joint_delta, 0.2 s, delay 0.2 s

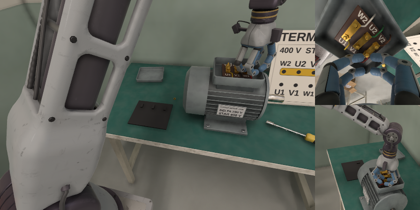R joints 34 30 84 -8 67 12, 793 -370 230, -7 -11 -99, 73 -68 2, 12, tips 18 -14 131, 18 14 130, -18 13 130, -18 -13 130. Torso joints 305. Base. Camera 275 -214 535, 70 23 -68, 25 -96 -7

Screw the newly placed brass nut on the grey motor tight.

R527444598586321008501i500500500m500500500r500500500 B500500500
